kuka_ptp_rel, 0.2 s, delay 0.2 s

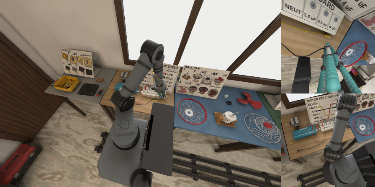R joints 71 52 39 125 -74 12 -34, -134 -428 109, -26 -8 -96, -37 -91 17, 15. Torso joints 852. Base. Head -77 54. Camera -44 97 856, 13 -57 -81, -98 -22 0

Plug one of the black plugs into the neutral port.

PTP_REL {A1 13.09, A2 -18.83, A3 -0.87, A4 -1.22, A5 25.68, A6 2.85, A7 -20.56}
GRIP(0.0)
